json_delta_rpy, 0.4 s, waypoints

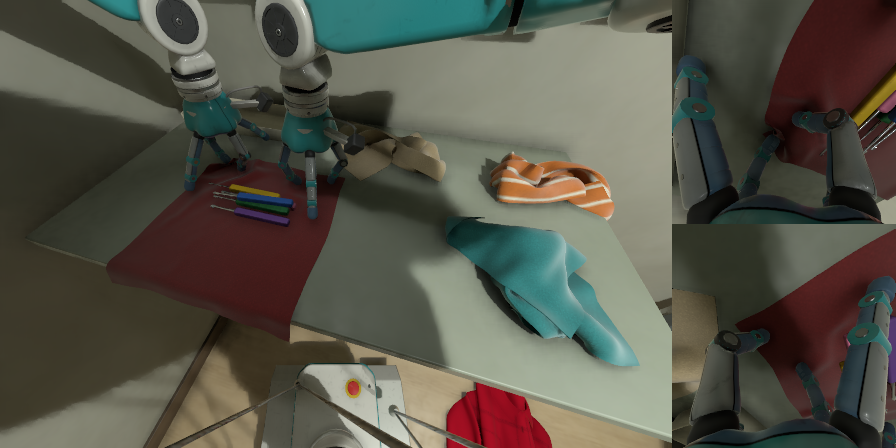R 469 40 783, 0 0 -100, -4 100 0, 46, tips 0 -30 123, 95 0 110, 0 29 123, -96 0 108. L 516 202 782, 0 0 -100, -55 -84 0, 25, tips 0 21 120, 92 0 112, 0 -17 119, -92 0 112. Base. Head 0 52. Camera 152 0 1054, 61 0 -79, 0 -100 0

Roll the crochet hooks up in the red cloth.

{"right": {"position": {"x": -0.2, "y": 1.0, "z": -0.5}, "rotation": {"roll": 0.1, "pitch": 0.1, "yaw": 0.0}, "grip": 0.34, "thumb": {"thumb_x": 0.0, "thumb_y": 1.2, "thumb_z": 0.0}, "index": {"index_x": 2.0, "index_y": 0.0, "index_z": -1.1}, "middle": {"middle_x": 0.0, "middle_y": -1.8, "middle_z": 0.2}, "ring": {"ring_x": -0.4, "ring_y": 0.0, "ring_z": 0.5}}, "left": {"position": {"x": -1.2, "y": -1.0, "z": 0.5}, "grip": 0.34, "thumb": {"thumb_x": 0.0, "thumb_y": 6.4, "thumb_z": 3.5}, "index": {"index_x": 3.8, "index_y": 0.0, "index_z": -2.5}, "middle": {"middle_x": 0.0, "middle_y": -12.2, "middle_z": 4.2}, "ring": {"ring_x": -4.3, "ring_y": 0.0, "ring_z": -3.9}}, "head": {"pan": -0.1, "tilt": 0.0}}
